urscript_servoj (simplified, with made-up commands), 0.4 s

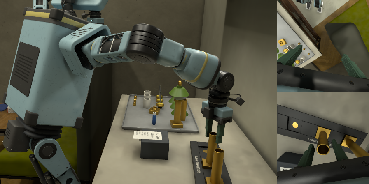R joints 43 107 -53 93 -75 64 4, 291 -665 957, 0 -1 -100, -27 -96 1, 48. L joints 2 139 37 119 137 -78 47, 353 249 1213, 0 0 -100, 0 100 0, 110. Torso joints 474. Base. Camera -516 -1195 1382, 62 73 -28, 77 -64 4
right: servoj([0.7563, 1.8665, -0.9163, 1.6156, -1.3052, 1.1253, 0.0688])
right: rq_move(143)
left: servoj([0.0403, 2.4268, 0.6382, 2.0758, 2.3974, -1.3641, 0.8130])
left: rq_move(0)
set_torso([0.474])
set_base([0.000, 0.000, 0.0000])

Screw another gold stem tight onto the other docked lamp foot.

right: servoj([0.7801, 1.8643, -0.9354, 1.6140, -1.3075, 1.1288, -0.4331])
set_base([0.000, 0.000, 0.0004])
